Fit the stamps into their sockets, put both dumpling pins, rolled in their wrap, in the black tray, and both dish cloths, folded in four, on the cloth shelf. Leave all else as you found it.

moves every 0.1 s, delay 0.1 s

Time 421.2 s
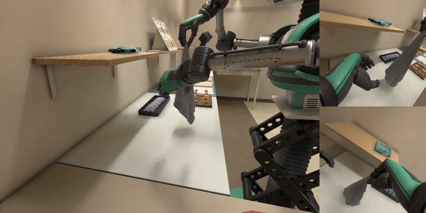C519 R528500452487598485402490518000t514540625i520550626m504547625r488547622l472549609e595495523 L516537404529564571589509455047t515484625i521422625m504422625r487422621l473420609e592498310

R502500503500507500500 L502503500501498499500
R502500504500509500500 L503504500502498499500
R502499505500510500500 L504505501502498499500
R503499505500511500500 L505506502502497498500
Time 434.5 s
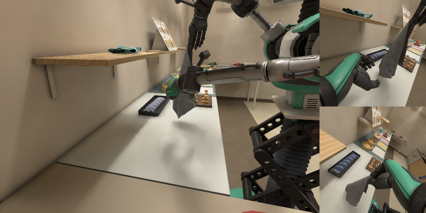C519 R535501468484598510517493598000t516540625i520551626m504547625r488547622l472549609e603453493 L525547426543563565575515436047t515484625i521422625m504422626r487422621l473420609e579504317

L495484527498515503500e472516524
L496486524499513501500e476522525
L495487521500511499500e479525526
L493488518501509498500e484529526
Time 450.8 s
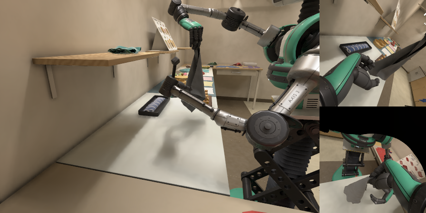C519 R545501477518598505560493420000t513541624i520549625m505549626r488547622l472549609e597468510 L531549456578530555560491420039t515480624i521427625m504427625r487426621l473423609e572555359

L504499506
hold
hold
hold
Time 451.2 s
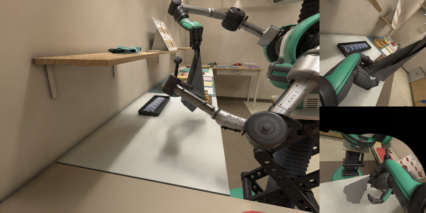C519 R545501477518598505560493420000t513541624i520549625m505549626r488547622l472549609e597468510 L533549459578530555560490421039t515480624i521427625m504427625r487426621l473423609e572556360

L502500501
L503500502
L505501504
L507501505
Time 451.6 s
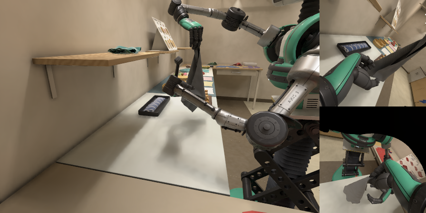C519 R545501477518598505560493420000t513541624i520549625m505549626r488547622l472549609e597468510 L534549460578530555560490421039t515480624i521427625m504427625r487426621l473423609e572556360

L510502507
L512503508
L512504508
L511503507
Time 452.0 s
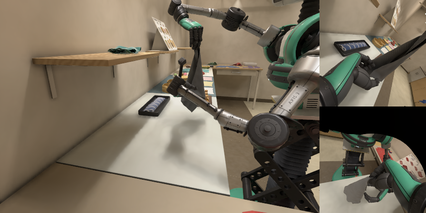C519 R545501477518598505560493420000t513541624i520549625m505549626r488547622l472549609e597468510 L539550463578530555560490421039t515480624i521427625m504427625r487426621l473423609e574557360

L509503505
L508503504
L506502504
L504501503
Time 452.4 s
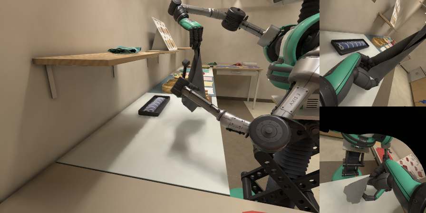C519 R545501477518598505560493420000t513541624i520549625m505549626r488547622l472549609e597468510 L542552465578530555560490421039t515480624i521427625m504427625r487426621l473423609e575559360

hold
hold
hold
hold
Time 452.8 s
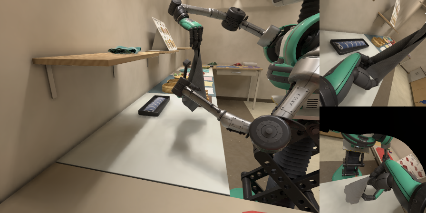C519 R545501477518598505560493420000t513541624i520549625m505549626r488547622l472549609e597468510 L543552466578530555560490421039t515480624i521427625m504427625r487426621l473423609e576559360

hold
hold
hold
Lt500499500i500501500m500501500r500501500l500501500
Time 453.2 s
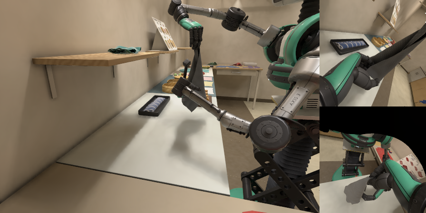C519 R545501477518598505560493420000t513541624i520549625m505549626r488547622l472549609e597468510 L543552466578530555560490421039t515480624i521427625m504427625r487426621l473423609e576559360

Lt500495500i500505500m500505500r500505500l500505500
hold
Lt500496500i500505500m500505500r500505500l500505500
Lt500496500i500505500m500505500r500505500l500505500
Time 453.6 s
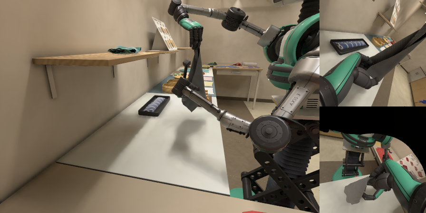C519 R545501477518598505560493420000t513541624i520549625m505549626r488547622l472549609e597468510 L543552466578530555560490421030t515476624i521431625m504431625r487430621l473428609e576559360

Li500505500m500505500l500505500
Lt500496500i500505500m500505500r500504500l500505500
Lt500496500i500505500m500505500r500505500l500505500
Lt500496500i500505500m500505500l500505500
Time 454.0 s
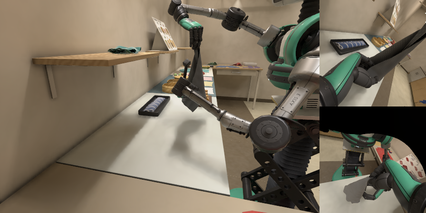C519 R545501477518598505560493420000t513541624i520549625m505549626r488547622l472549609e597468510 L543552466578530555560490421021t515472624i521437625m504437625r487435621l472434609e576559360

Lt500496500i500505500m500505500r500505500l500505500
Lt500496500i500505500m500505500r500505500l500505500
Lt500496500i500505500m500505500r500505500l500505500
Lt500496500i500505500m500505500r500505500l500505500
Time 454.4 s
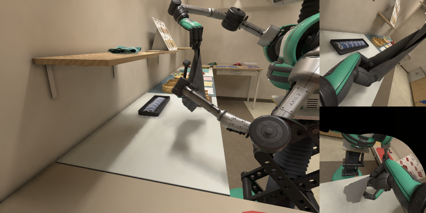C519 R545501477518598505560493420000t513541624i520549625m505549626r488547622l472549609e597468510 L543552466578530555560490421010t515467624i521443626m504443625r487441621l472440609e576559360

Lt499496500i500506500m500505500r500505500l500505500
Lt499496500i500506500m500505500r500505500l500505500
Lt500495500i500506499m500505500r500505500l500505500
Lt500495500i500505499m500505500r500505500l500505500
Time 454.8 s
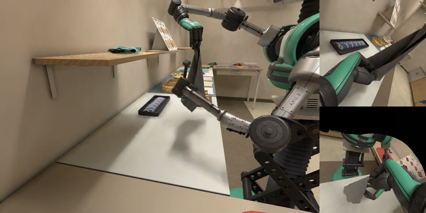C519 R545501477518598505560493420000t513541624i520549625m505549626r488547622l472549609e597468510 L543552466578530555560490421000t515463624i521449626m504449626r487447622l472446609e576559360

Lt500494500r500505500l500504500
Lt500492499
Lt501490497i499505498m500503498
Lt502483493i498510496m500506496
